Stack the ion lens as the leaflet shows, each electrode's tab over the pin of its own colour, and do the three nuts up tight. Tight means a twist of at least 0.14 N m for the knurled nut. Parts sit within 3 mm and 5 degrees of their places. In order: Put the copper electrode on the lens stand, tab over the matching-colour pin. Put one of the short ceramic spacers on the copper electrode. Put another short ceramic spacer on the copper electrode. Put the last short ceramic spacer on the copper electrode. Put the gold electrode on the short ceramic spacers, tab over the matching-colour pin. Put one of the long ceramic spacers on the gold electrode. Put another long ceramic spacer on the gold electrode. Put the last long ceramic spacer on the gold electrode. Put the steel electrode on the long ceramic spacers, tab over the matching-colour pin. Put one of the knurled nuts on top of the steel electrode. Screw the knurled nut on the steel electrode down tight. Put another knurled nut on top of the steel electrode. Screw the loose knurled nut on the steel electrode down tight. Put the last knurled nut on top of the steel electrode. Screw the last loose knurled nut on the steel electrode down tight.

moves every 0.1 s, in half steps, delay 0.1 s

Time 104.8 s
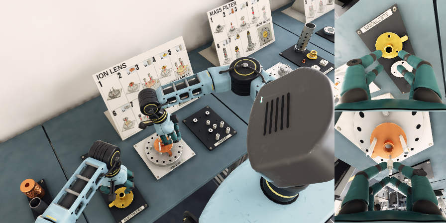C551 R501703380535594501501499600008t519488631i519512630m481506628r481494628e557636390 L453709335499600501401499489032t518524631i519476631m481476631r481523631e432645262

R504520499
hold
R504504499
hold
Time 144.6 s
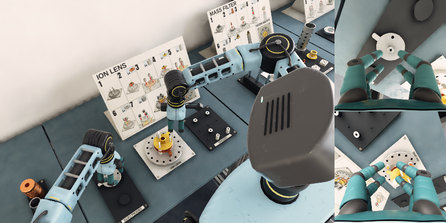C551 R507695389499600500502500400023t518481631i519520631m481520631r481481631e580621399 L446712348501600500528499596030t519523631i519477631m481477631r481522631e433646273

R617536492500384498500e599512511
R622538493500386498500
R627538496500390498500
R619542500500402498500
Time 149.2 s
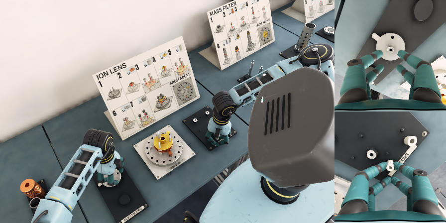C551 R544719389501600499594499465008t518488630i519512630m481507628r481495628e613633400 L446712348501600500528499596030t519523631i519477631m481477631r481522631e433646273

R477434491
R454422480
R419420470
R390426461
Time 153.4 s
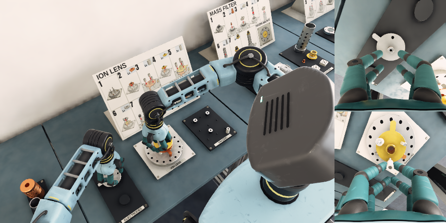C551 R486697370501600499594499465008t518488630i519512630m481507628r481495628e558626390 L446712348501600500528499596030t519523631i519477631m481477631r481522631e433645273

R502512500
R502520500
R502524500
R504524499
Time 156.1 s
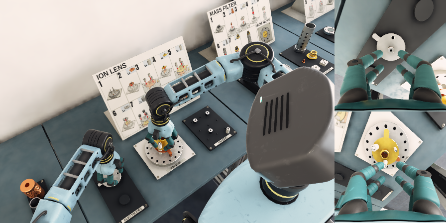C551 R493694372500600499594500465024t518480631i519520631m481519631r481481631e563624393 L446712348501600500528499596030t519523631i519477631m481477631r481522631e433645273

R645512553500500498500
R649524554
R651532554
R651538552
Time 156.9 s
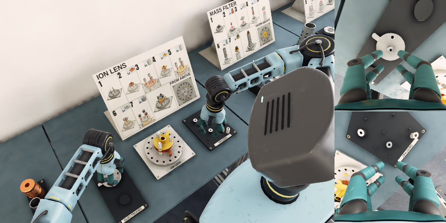C551 R539702390500600499594500465024t518480631i519520631m481519631r481480631e610625400 L446712348501600500528499596030t519523631i519477631m481477631r481522631e433646273

R601544533
R572548524
R543548514
R522538507
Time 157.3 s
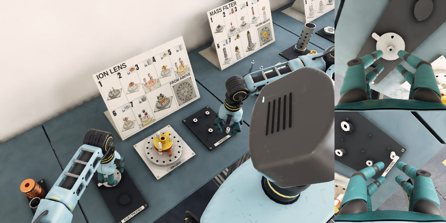C551 R555709396500600499594500465024t518480631i519520631m481519631r481480631e627629395 L446712348501600500528499596030t519523631i519477631m481477631r481522631e433646273

hold
hold
hold
hold
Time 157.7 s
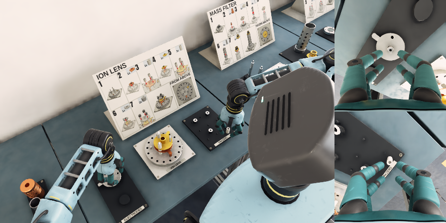C551 R556713396501600499594499465024t518480631i519520631m481519631r481480631e628631394 L446712349501600500528499596030t519523631i519477631m481477631r481522631e433646273

R502500500
hold
R502508500
R500522500
R500532500
R500534500
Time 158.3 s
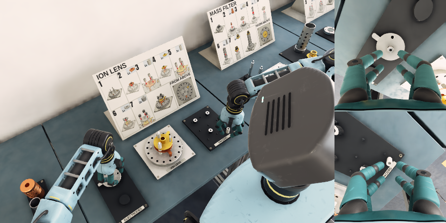C551 R557714396501600499594499465024t518480631i519520631m481519631r481480631e628632394 L446712348501600500528499596030t519523631i519477631m481477631r481522631e433646273

R500526498
hold
hold
hold
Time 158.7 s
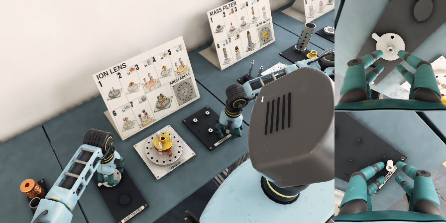C551 R556719397501600499594499465024t518480631i519520631m481519631r481480631e626633395 L446712349501600500528499596030t519523631i519477631m481477631r481522631e433646273

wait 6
R499498496t500506500i500495500m500496500r500505500
hold
Rt500506500i500494500m500496500
R500500498t500505500i500494500m500496500r500505500
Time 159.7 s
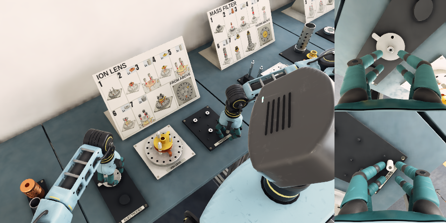C551 R556719396501600499594499465017t518484632i519517631m481517631r481483631e626633395 L446712349501600500528499596030t519523631i519477631m481477631r481522631e433646273

Ri500495500m500496500r500505500
Rt500501499i500499499m500496500
Rt500504498i500495498m500498499r500502499
Rt500507497i500489496m500493497r500507497
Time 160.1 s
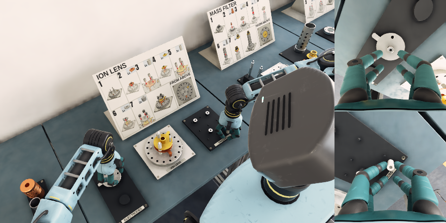C551 R556719396501600499594499465011t518487632i519514632m481513631r481488631e626633395 L446712348501600500528499596030t519523631i519477631m481477631r481522631e433646273

Rt500511496i500483493m500488494r500512494
Rt500511495i500482492m500487494r500513494
hold
Rt500508497i500488495m500497499r500503499
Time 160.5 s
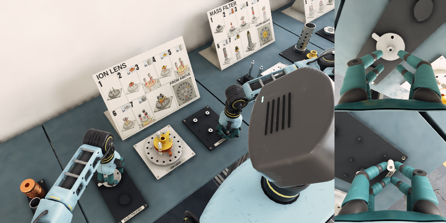C551 R556719396501600499594499465008t518489631i519513631m481506628r481494628e626633395 L446712349501600500528499596030t519523631i519477631m481477631r481522631e433646273

Rt500504499i500492497m500501501r500499501
hold
R501494498 L501500498t500499500i500501500m500502500r500499500
R500476498t500506498 L501512498t500496499i500506499m500507498r500493498
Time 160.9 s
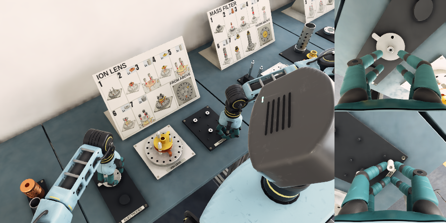C551 R556719396501600499594499465009t518488631i519513631m481508629r481493629e626633395 L446712349501600500528499596030t519523631i519477631m481477631r481522631e433646273

R495454497500496500500 L500524500500498500500t500499500i500501500m500501500r500499500
R472432488500480500500 L500528500t500496499i500506498m500506498r500493498
R445420478500458500500e459464516 L500526500t500500501i500499501m500498501r500502501
R418422467500430500500i500490496m500498499r500502499e424458527
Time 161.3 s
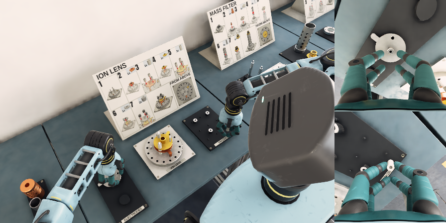C551 R555715396501600499594499466009t518488631i519513631m481508629r481493629e627631395 L446714349501600500528500596025t519521631i519480631m481481631r481519630e433647274

R399430459500404500500t500507497i500488495m500496498r500504498e396458530 L500510498t500501500i500498501m500497501
R393438456500388500500t500508497i500487495m500495498r500505498
R393444458500380500500t500509496i500486494m500494497r500506497
R394446464500378500500t500510496i500484493m500493497r500507496
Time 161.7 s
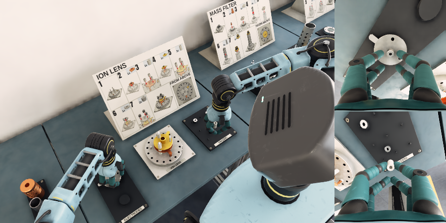C551 R540701390501600500599499514008t518489631i519513631m481507628r481494629e613625399 L446717349501600500527500596025t519521631i519479631m481479631r481521631e433648274

R393448466498376500500
R385454468498382500500r500507496e386482497
R379462468499390502500t501510496i500483492m500492496r500508496
R388478470500410502500
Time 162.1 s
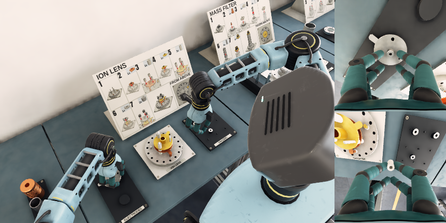C551 R521693385502600500567498574008t518489631i519513631m481506628r481494628e594621401 L446717349501600500527500596025t519521631i519479631m481479631r481521631e433647274

R403494472500432502500
R431512478500460502500
R457522486501480504500
R480520493
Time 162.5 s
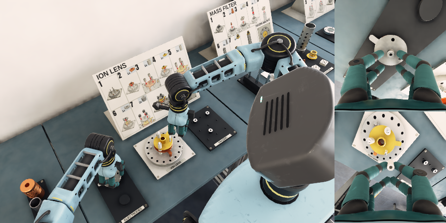C551 R504691380502600501530499595008t519489631i519513631m481506628r481494628e578621398 L445717349501600500527499596025t519521631i519479631m481479631r481521631e433647274

R493512498
Rt499507497i500487495m500497499r500503499
Rt499505498i500492497m500501500r500499500
hold
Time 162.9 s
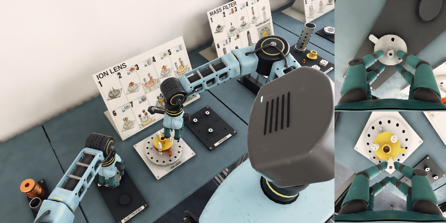C551 R501694379501600501527499596008t519489631i519513631m481506628r481494628e575623398 L446717349501600500527499596025t519521631i519479631m481479631r481521631e433647274

Rt500505499
Ri500491497
hold
R504500501
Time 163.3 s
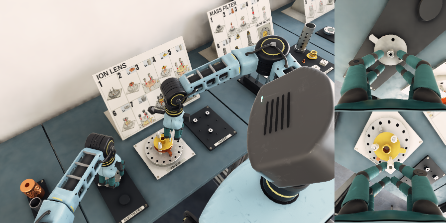C551 R501694379500600501527499596009t518488631i519513631m481508628r481493628e575623398 L445717349501600500527499596025t519521631i519479631m481479631r481521631e433647274

hold
hold
hold
R503498497i500492497 L504498499t500495501i500505500m500505500r500495500
Rm500500501 Lt500491501
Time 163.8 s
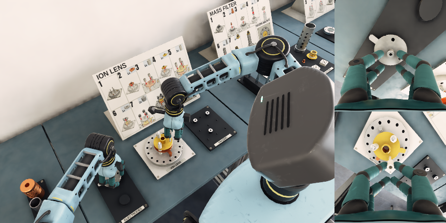C551 R502694379500600501527499596009t518488632i519513631m481508628r481493628e575623398 L446717349501600500527499596025t519521631i519479631m481479631r481521631e433647274

R503498495t500505498r500500501 Lt500496500i500505500m500505500r500494500
R503500497 Lt500494500i500505500m500505500r500494500
R503502497 Lt500500499i500505500m500505500r500495500
R504506499t500504498i500493497m500501500r500499500 Lt500496499i500504499m500504499r500496499
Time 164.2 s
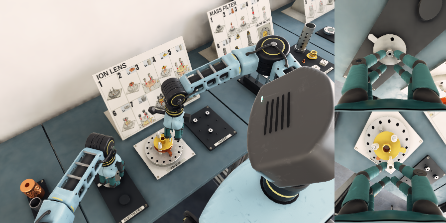C551 R502694379500600501527499596009t518488631i519513631m481508629r481493629e575623398 L446717349501600500527499596014t519514631i519484631m481484631r481515631e433647274

R504508499i500493498 Lt500493497i500510496m500508496r500492496
R502508500 Lt500489495i500515493m500513493r500487493
R502508500 Lt500489495i500515493m500512494r500488494
R502510500t500505498i500491496m500499499r500501499 Lt500489496i500516493m500509496r500491496
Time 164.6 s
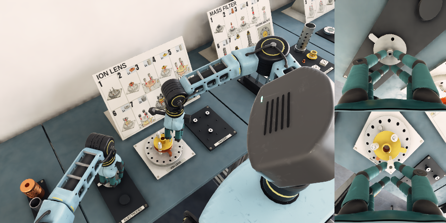C551 R502695379500600501527499596009t518488631i519513631m481509629r481492629e575623398 L446717349501600500527499596011t519513631i519486631m481492628r481507628e433647274

R504512499m500498499r500502499
R503512497
R501508498i500491497
hold
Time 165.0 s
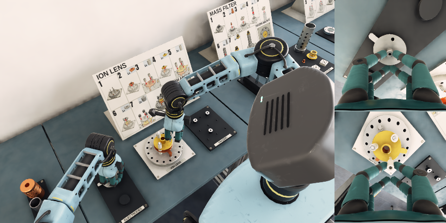C551 R502697379500600501527499596009t518488631i519513631m481508629r481493628e575624398 L446717349501600500527499596010t519512631i519486631m481494628r481506628e433647274

hold
R504500499
hold
hold
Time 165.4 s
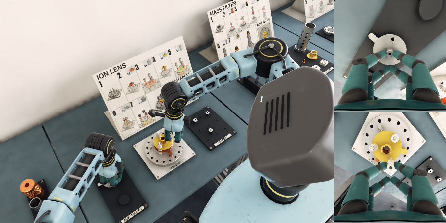C551 R502697379500600501527499596009t518488631i519513631m481508629r481493628e575624398 L446717349501600500527499596010t519512631i519486631m481494628r481506628e433647274

R504512499
R502522500
R502530500
R504528499t500506498i500489496m500498499r500502499
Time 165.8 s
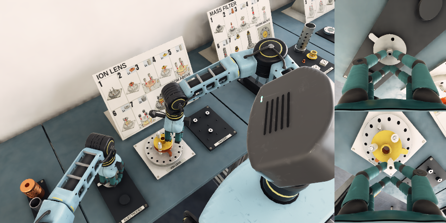C551 R502699379500600501527499596009t518488631i519513631m481508629r481493628e574625398 L446717349501600500527499596010t519512631i519486631m481494628r481506628e433647274

R504522499t500505499i500491497m500499500r500501500
R504516499
hold
hold
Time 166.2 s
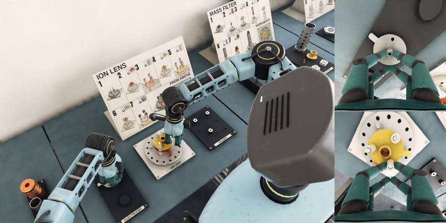C551 R502703379500600501527499596009t518488631i519513631m481508629r481493628e574627398 L446717349501600500527499596010t519512631i519486631m481494628r481506628e433647274

Ri500492497m500501500r500499500
Rt500504498
Ri500493497
hold
Rt500502499i500497498
Rt500500501i500500501
Rt500498500i500502500m500502500r500498500
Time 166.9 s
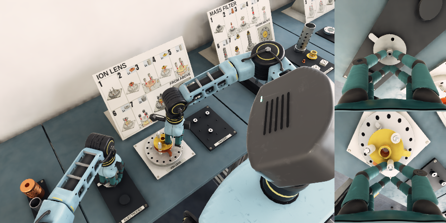C551 R502704379500600501527499596010t518488631i519514631m481509629r481492629e574628398 L446717349501600500527499596010t519512631i519486631m481494628r481506628e433647274

Rt500496500i500504500m500504500r500496500
Rt500489499i500509499m500510501r500489501
Rt500491500m500510502r500490502
Rt500494500i500505500m500509502r500491502
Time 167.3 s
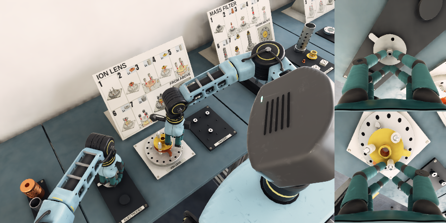C551 R502704379500600501527499596022t518481631i519519631m481514629r481486629e574628398 L446717349501600500527499596010t519512631i519486631m481494628r481506628e433647274

Rr500494501
R502488500r500496501 L506486501
R502470500m500502500 L509466502
R516450504500498500500 L526442512500502500500
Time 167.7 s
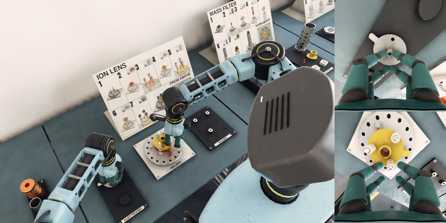C551 R502703379500600501527499596028t518478631i519522631m481521631r481479631e574627398 L446716349501600500527499596010t519512631i519486631m481494628r481506628e433647274

R539436515500492500500 L550424529500506500500
R572444534500480500500e576470514 L581414546500516500500e507470564
R605468552500466500500e608482519 L605410561500528500500e515472585
R628500568498452499500e627500516 L619412568498538500500e525470601
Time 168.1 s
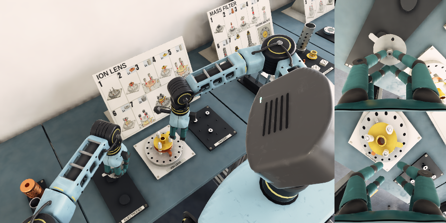C551 R508694382500600502520498598028t518478631i519522631m481522631r481479631e580623399 L454705354501600501532499595010t519512631i519486631m481494628r481506628e433644278

R635528572498442499500 L629418571498546500500
R631548573500438498500 L629436571500548500500
R623558567500440498500 L629458571500546498500
R607562558501450498500 L619478568500538498500
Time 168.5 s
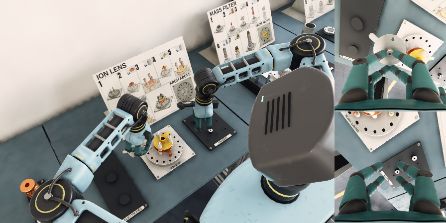C551 R527697392499600501494499600028t518478631i519522631m481522631r481479631e602625401 L472693364501600499552500586010t519512631i519486631m481494628r481506628e438640295

R585564545501462498500 L607494560501530498500
R559560531501474498500 L584508547502520500500
R537554516 L555520532
R518540506 L531522517
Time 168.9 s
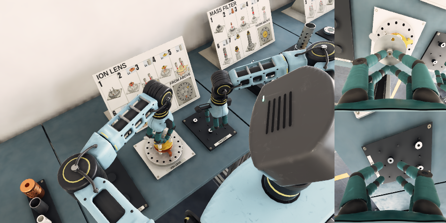C551 R542708401500600501469499595028t518478631i519522631m481522631r481479631e616630399 L490691375501600498567500574010t519512631i519486631m481494628r481506628e449639311

R506524499500498500500
L504508499
hold
R501498498
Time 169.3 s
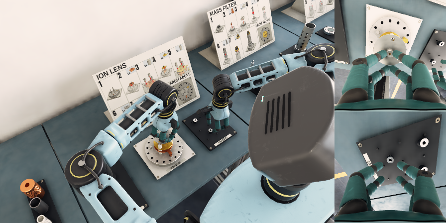C551 R544713402500600501467499594028t518478631i519522631m481522631r481479631e617632399 L494694378501600499568500573010t519512631i519486631m481494628r481506628e452640314

L500498498
R500500498 L500498498
R497516497 L500498498502498501500
R497532497e481506505
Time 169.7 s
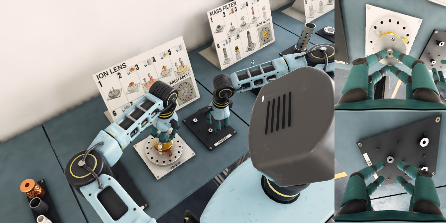C551 R545713402500600501467499594028t518478631i519522631m481522631r481479631e617632399 L494694378501600499568500573010t519512631i519486631m481494628r481506628e452640314

R497538497 L500500498
R497534497 L500502498500498502500
R497522497 L499502496
L499504496
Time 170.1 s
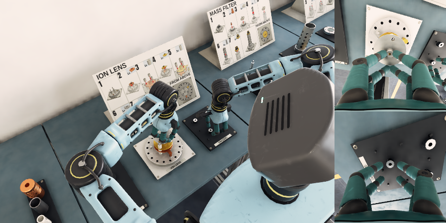C551 R544718402500600501467499594028t518478631i519522631m481522631r481479631e615633400 L494694378501600500568500574010t519512631i519486631m481494628r481506628e452641314

L499506496
L500508498
L500508498
L501508498i500517492
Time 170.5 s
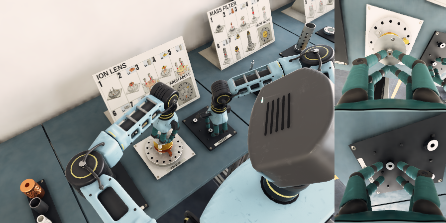C551 R544720402500600501467499594028t518478631i519522631m481522631r481479631e614634400 L494696378500600500567500574010t519512631i519486631m481494628r481506628e452641314

L501508498
L500508498
L500506498
hold
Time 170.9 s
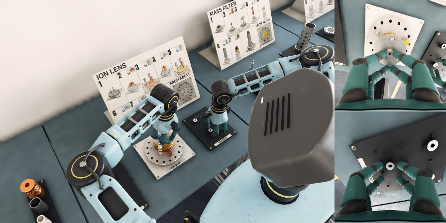C551 R544720402500600501467499594028t518478631i519522631m481522631r481479631e614634400 L494697378500600500567500574010t519512631i519486631m481494628r481506628e452642314

hold
hold
hold
hold
L499500496
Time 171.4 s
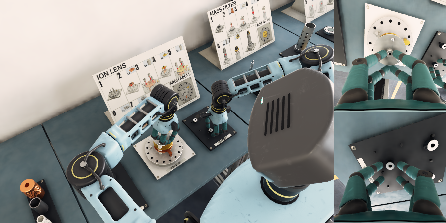C551 R544720402500600501467499594028t518478631i519522631m481522631r481479631e614634400 L494698378500600500567500574010t519512631i519486631m481494628r481506628e452642314

R497498497 L497500495
hold
hold
hold
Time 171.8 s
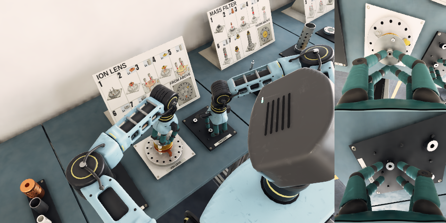C551 R544720402500600501467499594028t518478631i519522631m481522631r481479631e614634400 L494698378500600500567500574010t519512631i519486631m481494628r481506628e451642313

hold
R501498498t500506500i500495500m500496500r500505500
hold
Ri500495500m500496500r500505500
R501498498t500506500i500495500m500496500r500505500
